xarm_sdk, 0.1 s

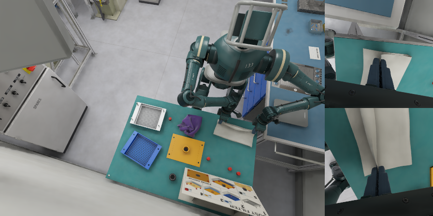R 317 34 37, 30 -2 -95, 95 -5 30, 2. L 331 261 39, 30 -2 -96, 95 -6 30, 2. Base. Camera 817 -179 1251, -37 -16 -91, -28 96 -5
right.set_servo_cartesian([317.3, 33.8, 37.4, 162.5, 0.1, 86.8])
right.set_gripper_position(17)
left.set_servo_cartesian([331.2, 260.5, 38.9, 162.8, 0.0, 86.7])
left.set_gripper_position(17)
base.move(0.0, 0.0, 0.0)

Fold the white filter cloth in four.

right.set_servo_cartesian([308.1, 34.5, 24.4, 162.0, 0.1, 86.8])
right.set_gripper_position(3)
left.set_servo_cartesian([323.0, 261.2, 25.8, 162.0, -0.1, 86.8])
left.set_gripper_position(0)
